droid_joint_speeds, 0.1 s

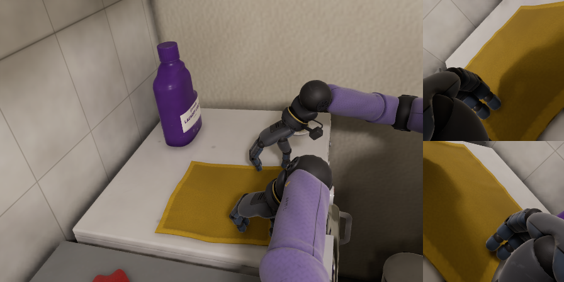R joints 52 57 -25 117 56 -80 25, 558 -320 25, 4 1 -100, 97 23 4, 47, tips 17 9 106, 26 71 107, 7 71 107. L joints 107 -1 -94 90 54 -81 87, 548 -102 27, 4 -1 -100, -99 15 -4, 47, tips 17 -9 106, 26 -72 107, 7 -72 107. Torso joints 204. Camera 413 397 580, 32 -78 -54, -94 -30 -13

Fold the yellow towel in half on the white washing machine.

[0.00, 0.00, 0.00, 0.00, 0.00, 0.00, 0.00, 0.43, 0.000, 0.000, 0.000, 0.000, 0.000, 0.000, 0.000, 0.000, 0.000, 0.00, 0.00, 0.00, 0.00, 0.00, 0.00, 0.00, 0.43, 0.000, 0.000, 0.000, 0.000, 0.000, 0.000, 0.000, 0.000, 0.000, 0.000]
